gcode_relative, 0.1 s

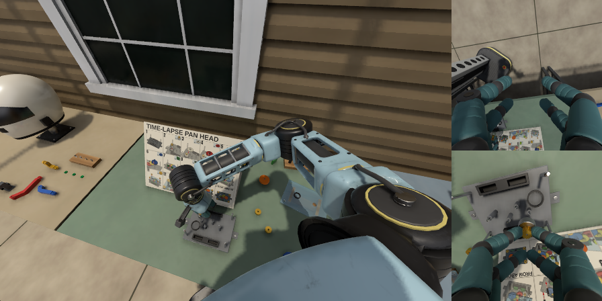R 363 -85 110, 7 -13 -99, 84 54 -1, 9, tips 19 -12 131, 19 13 131, -19 7 129, -19 -7 129. L 236 473 371, 0 0 -100, 82 57 0, 40, tips 19 28 131, 19 -28 131, -19 -28 131, -19 27 131. Base. Head -30 48. Camera 121 -37 676, 58 -34 -74, -50 -87 0

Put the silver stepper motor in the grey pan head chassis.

T1 G91 G1 X0.9 Y4.7 Z-10.5 A0.0 B0.1 C0.5 S0.0
T1 M100 (index) 0.0 -0.9 -0.4
T2 G91 G1 X0.0 Y0.0 Z0.0 A0.0 B0.0 C0.0 S40.4
